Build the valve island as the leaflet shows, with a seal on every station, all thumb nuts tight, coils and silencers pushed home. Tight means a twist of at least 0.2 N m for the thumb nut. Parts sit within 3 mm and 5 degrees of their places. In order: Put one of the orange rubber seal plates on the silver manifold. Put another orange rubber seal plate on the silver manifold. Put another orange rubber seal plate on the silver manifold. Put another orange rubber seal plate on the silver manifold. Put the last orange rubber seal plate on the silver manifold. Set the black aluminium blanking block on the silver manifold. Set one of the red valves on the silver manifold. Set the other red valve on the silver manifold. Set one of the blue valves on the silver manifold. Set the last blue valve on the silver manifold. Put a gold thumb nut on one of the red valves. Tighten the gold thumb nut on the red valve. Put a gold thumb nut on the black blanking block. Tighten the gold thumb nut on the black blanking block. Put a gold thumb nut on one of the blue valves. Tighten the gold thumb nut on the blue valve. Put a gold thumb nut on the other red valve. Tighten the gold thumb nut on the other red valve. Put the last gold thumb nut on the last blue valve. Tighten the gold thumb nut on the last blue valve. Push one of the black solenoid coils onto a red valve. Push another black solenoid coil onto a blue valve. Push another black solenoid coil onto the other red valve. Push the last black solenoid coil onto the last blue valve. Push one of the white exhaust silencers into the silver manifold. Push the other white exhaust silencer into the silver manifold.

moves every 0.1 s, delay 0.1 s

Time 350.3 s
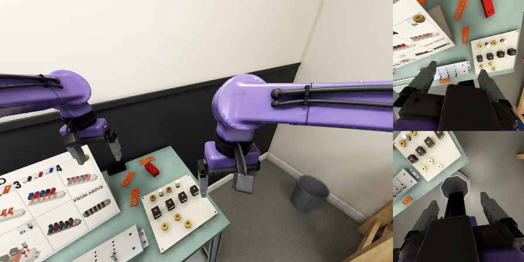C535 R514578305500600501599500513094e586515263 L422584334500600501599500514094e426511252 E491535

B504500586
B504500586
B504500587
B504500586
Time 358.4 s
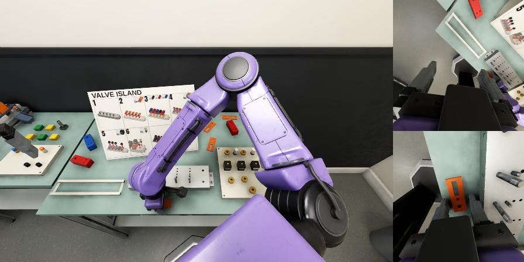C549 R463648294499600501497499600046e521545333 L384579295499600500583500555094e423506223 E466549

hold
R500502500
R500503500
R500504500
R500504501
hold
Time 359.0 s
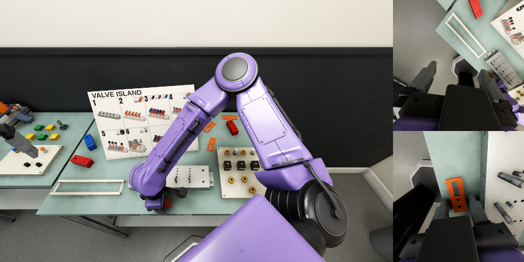C549 R463649294499600501497499600046e520545333 L384579295499600500583500555094e423506223 E466549

R500502500
hold
hold
hold
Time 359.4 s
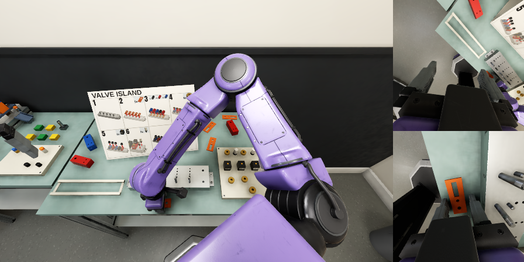C549 R463649294499600501497499600046e520545333 L384579295499600500583500555094e423506223 E466549

R501500500500500500496
hold
R500500500500500500496
R500500500
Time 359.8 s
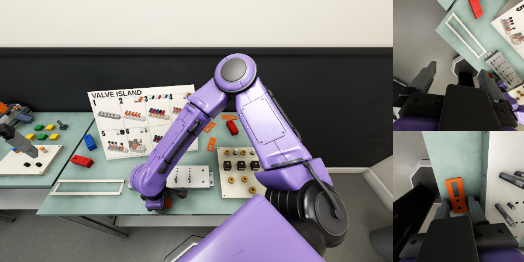C549 R463649294499600501497499600038e520545333 L384579295499600500583500555094e422506223 E466549

R500500500500500500496
hold
R500500500500500500496
hold
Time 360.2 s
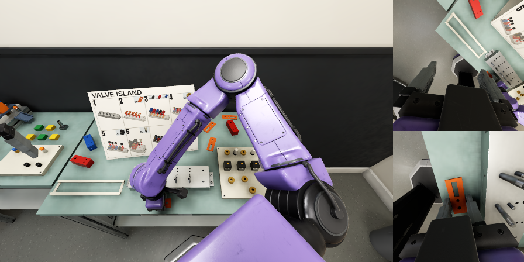C549 R463649294499600501497499600032e520545333 L384579295499600500583500555094e423506223 E466549

R500500500500500500496
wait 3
R500500500500500500514
R500500500500500500505
hold
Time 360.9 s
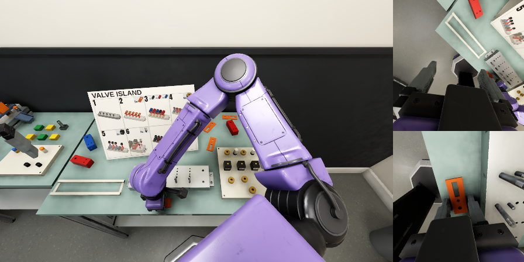C549 R463649294499600501497499600037e520545333 L384579295499600500583500555094e423506223 E466549

hold
hold
R500501500
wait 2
R500501500500500500496
hold
R500501501500500500496
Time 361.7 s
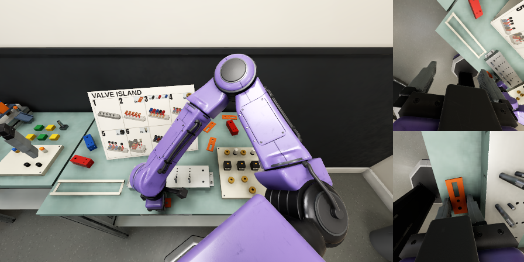C549 R463650294499600501497499600033e520545333 L384579295499600500583500555094e422506223 E466549

hold
R500501500500500500496
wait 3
R500493501
R501484501
R500472500e514486498
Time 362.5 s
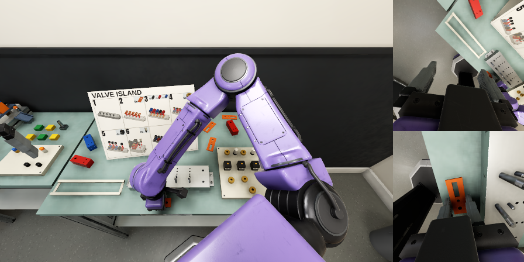C549 R463649294499600500497500600032e520545333 L384579295499600500583500555094e423506223 E466549

R501465499500501500500
R500466499500504500500
R500471500500508500500
R499478502500513500500
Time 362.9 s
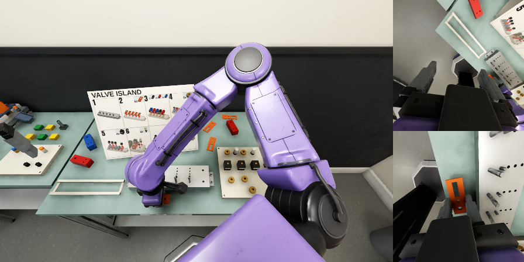C549 R463637294499600501501499600032e526538331 L384578295499600500583500555094e422506223 E466549

R499482503500517500500e507487495
R499485505500520500500
R500486507500521500500
R500488509500522500500
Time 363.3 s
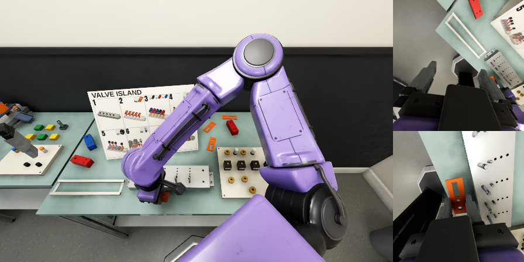C549 R463632296499600501518499598032e527535330 L384578295499600500583500555094e423506223 E466549

R500489510500522500500
R500490510500522500500e506491496
R499491511500522500500
R500493511500522499500
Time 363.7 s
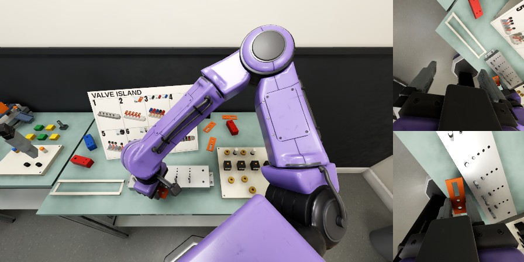C549 R463629299499600501545499590032e530531328 L384579295499600500583500555094e423506223 E466549

R500494512500522500500
R500495512500521500500
R499496512500521500500
R499497511500521500500e503495496
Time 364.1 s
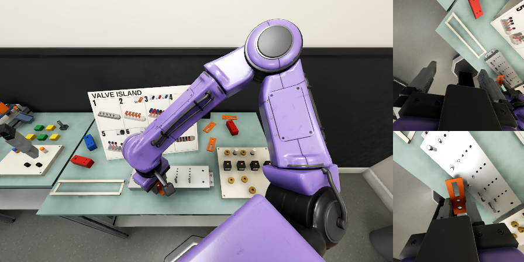C549 R464627303500600501562499578032e531529326 L384579295499600500583500555094e423506223 E466549

R499499511500522500500
R499499511500522500500
R500499512500522500500
R500499513500522500500
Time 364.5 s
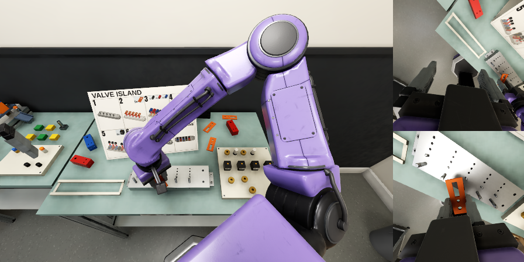C549 R464626307500600501581499558032e532526324 L384579295499600500583500555094e423506223 E466549

R500500514500522500500e501496497
R499500514500522500500
R499500514500521500500
R499500513500521500500
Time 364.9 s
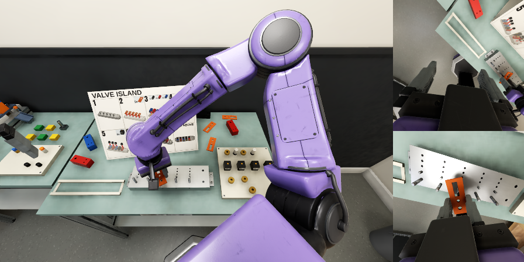C549 R464627311500600501592500539032e532525323 L384579295499600500583500555094e422506223 E466549

R500501512500521500500e499496496
R499501510501522500500
R500502508501522500500
R500502505500520500500
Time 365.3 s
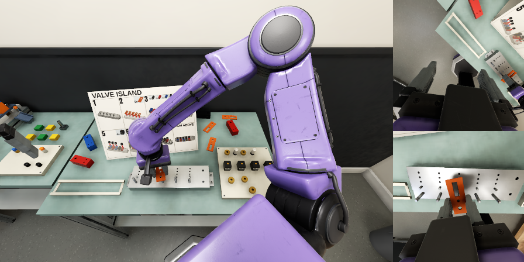C549 R464627315501600501599499513032e531523321 L384579295499600500583500555094e422506223 E466549

R501504503500516500500e497498497
R500507501500511500500
R500510501
hold
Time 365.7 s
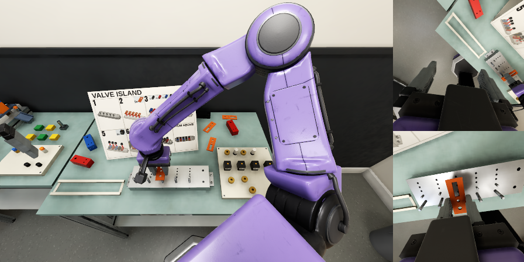C549 R464628316501600501600499499032e530522320 L384579295499600500583500555094e422506223 E466549

R500505500
hold
hold
hold
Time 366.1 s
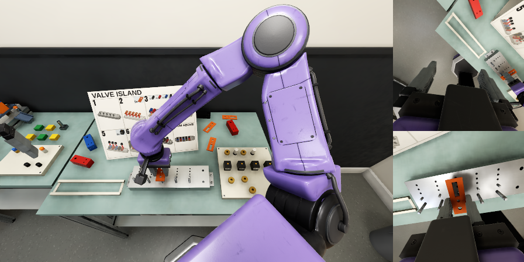C549 R464630316501600501600499498032e529523320 L384579295499600500583500555094e422506223 E466549

hold
R500501500
R501502500
R501504500
R501504500
R500505500
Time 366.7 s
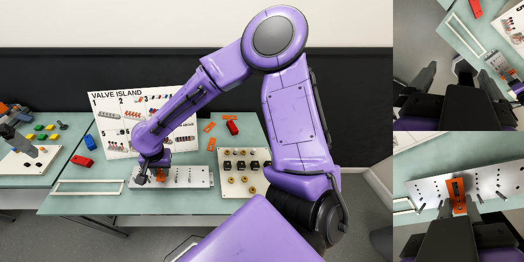C549 R464631316501600501600499498032e528523321 L384579295499600500583500555094e422506223 E466549

R500505500
R500505500
R500505500
R500505500
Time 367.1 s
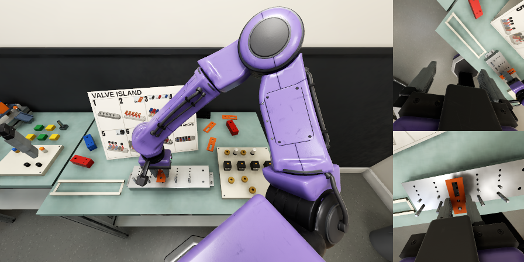C549 R464633316501600501600499498032e527524321 L384579295499600500583500555094e423506223 E466549

R500504500
R500504500
hold
R500503500
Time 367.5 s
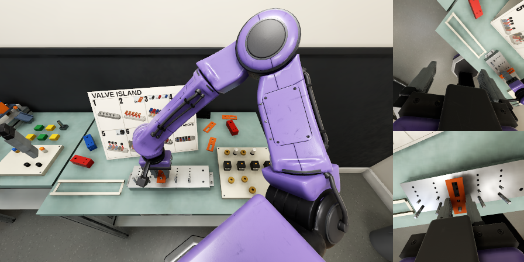C549 R464634316501600501600499498032e527524321 L384579295499600500583500555094e422506223 E466549

hold
hold
hold
R500502500
R500503500
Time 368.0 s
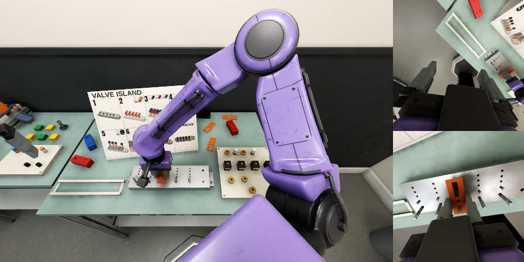C549 R464635316501600501600499498032e526524321 L384579295499600500583500555094e422506223 E466549

R500506500
R500508500
R500510500
R500510500
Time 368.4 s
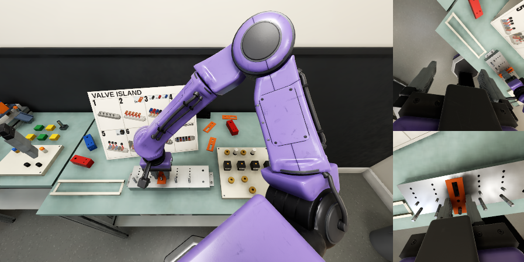C549 R464637316501600501600499498032e525525321 L384579295499600500583500555094e422506223 E466549

R500510500e496506504
R500510500
R500510500
R500509500
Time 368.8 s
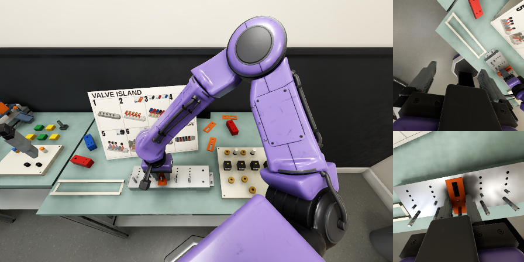C549 R464640316501600501600499498032e523527322 L384579295499600500583500555094e422506223 E466549

R500506500
R500504500
hold
R500502500500500500515
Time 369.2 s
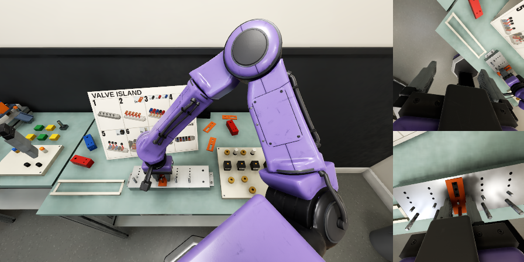C549 R464642316501600501600499498032e522527322 L384579295499600500583500555094e422506223 E466549

R500502500500500500512
hold
hold
hold
hold
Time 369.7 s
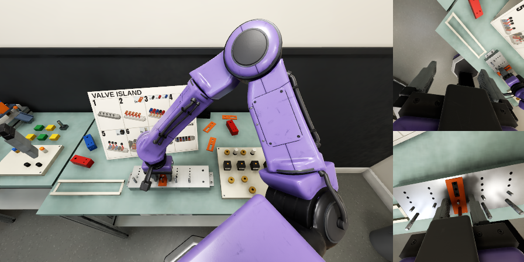C549 R464642316500600501600500498044e523527323 L384579295499600500583500555094e422506223 E466549

R500490500
R500478500
R500467500500498500500
R502464500500495500500e523488497
R504470500500488500500
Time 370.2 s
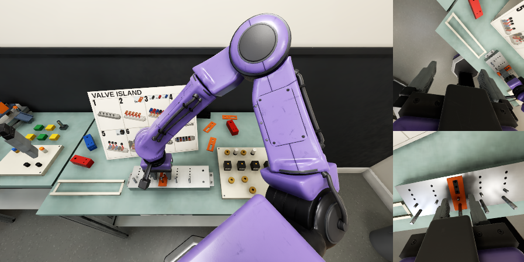C549 R464635316500600501600500499044e527524321 L384579295499600500583500555094e423506223 E466549

R506480502500482500500
R509488505500477500500
R513492508500476499500e523507511
R517493509500475499500
